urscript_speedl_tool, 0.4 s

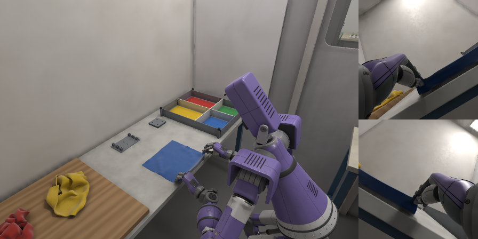R 146 914 1098, -77 49 42, -43 -87 24, 0, tips 15 43 125, 23 55 127, 4 52 126, -13 47 122. L -15 917 880, -61 49 62, 35 87 -35, 0, tips 15 -40 126, 20 -51 126, 4 -50 127, -13 -47 122. Base. Camera 1760, -1 52 85, 100 2 0

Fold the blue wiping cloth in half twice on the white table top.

speedl(in_tool([-0.017, 0.156, 0.046, 0.63, 0.02, -0.01]), a=5) # right
rq_move(255) # right
set_thumb([0.000, 0.000, 0.000]) # right
set_index([0.000, 0.000, 0.000]) # right
set_middle([0.000, 0.000, 0.000]) # right
set_ring([0.000, 0.000, 0.000]) # right
speedl(in_tool([-0.020, -0.156, 0.046, -0.63, 0.00, 0.01]), a=5) # left
rq_move(254) # left
set_thumb([0.000, 0.000, 0.000]) # left
set_index([0.000, 0.000, 0.000]) # left
set_middle([0.000, 0.000, 0.000]) # left
set_ring([0.000, 0.000, 0.000]) # left
set_base([0.000, 0.000, 0.000])
